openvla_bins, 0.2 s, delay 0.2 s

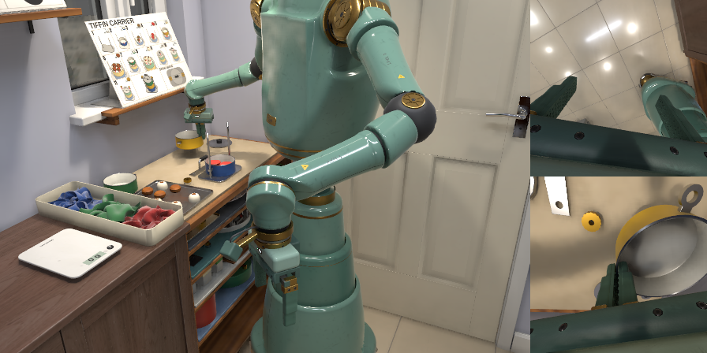R -263 -169 1944, 6 81 58, -99 -3 14, 3. L 16 217 832, 3 92 40, -41 -35 84, 110. Base. Camera 1489, -3 -92 -40

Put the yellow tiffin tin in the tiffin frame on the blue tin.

129 125 119 128 150 139 0 128 128 128 128 128 128 255 128 128 128
